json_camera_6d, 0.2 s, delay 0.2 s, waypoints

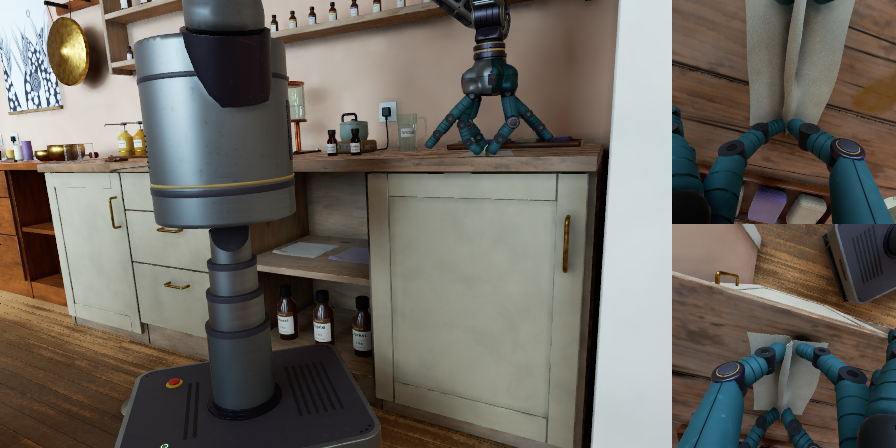R 438 -225 1326, 7 98 21, -97 2 26, 15, tips 0 -11 232, 37 164 206, 0 33 234, -37 164 207. L 497 -262 1496, 3 99 17, -97 -1 26, 3, tips 0 21 232, 37 -164 207, 0 -10 235, -37 -164 206. Camera 992, -5 -98 -20
{"right": {"position": [0.438, -0.225, 1.326], "rotation": [-0.246, 0.221, -0.944, -0.967, 0.015, 0.256], "gripper": 0.015, "thumb": [0.000, -0.011, 0.232], "index": [0.037, 0.164, 0.206], "middle": [0.000, 0.033, 0.234], "ring": [-0.037, 0.164, 0.207]}, "left": {"position": [0.497, -0.262, 1.496], "rotation": [-0.256, 0.172, -0.951, -0.966, -0.014, 0.257], "gripper": 0.003, "thumb": [0.000, 0.021, 0.232], "index": [0.037, -0.164, 0.207], "middle": [0.000, -0.010, 0.235], "ring": [-0.037, -0.164, 0.206]}}

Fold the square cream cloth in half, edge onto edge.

{"right": {"position": [0.437, -0.219, 1.327], "rotation": [-0.253, 0.222, -0.942, -0.965, 0.013, 0.262], "gripper": 0.000, "thumb": [0.000, 0.013, 0.219], "index": [0.037, 0.154, 0.215], "middle": [0.000, -0.006, 0.218], "ring": [-0.037, 0.154, 0.214]}, "left": {"position": [0.495, -0.255, 1.498], "rotation": [-0.256, 0.168, -0.952, -0.966, -0.016, 0.257], "gripper": 0.000, "thumb": [0.000, -0.003, 0.220], "index": [0.037, -0.154, 0.215], "middle": [0.000, 0.027, 0.214], "ring": [-0.037, -0.154, 0.214]}}
